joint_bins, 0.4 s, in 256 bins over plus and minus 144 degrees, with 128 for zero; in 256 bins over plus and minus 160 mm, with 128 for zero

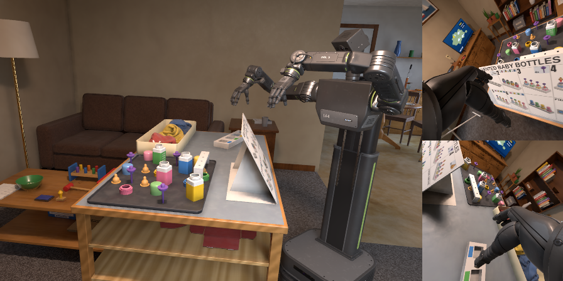R joints -63 67 90 124 88 -80 11, 341 -469 277, 0 0 -100, 100 0 0, 81, tips 13 -10 103, 18 89 104, 3 89 105, -11 90 102, -24 88 86. L joints 120 12 -98 90 83 -81 79, 532 -44 345, 0 0 -100, -100 0 0, 81, tips 13 10 103, 18 -89 104, 3 -90 105, -11 -90 102, -24 -88 86. Torso joints 720. Base. Camera 1478 756 521, -58 -77 -27, -80 60 4

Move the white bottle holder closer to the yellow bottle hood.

128 128 128 128 128 128 128 255 128 128 128 128 128 128 128 128 128 128 128 128 128 128 128 128 128 128 128 128 128 128 255 128 128 128 128 128 128 128 128 128 128 128 128 128 128 128 128 95 56 136
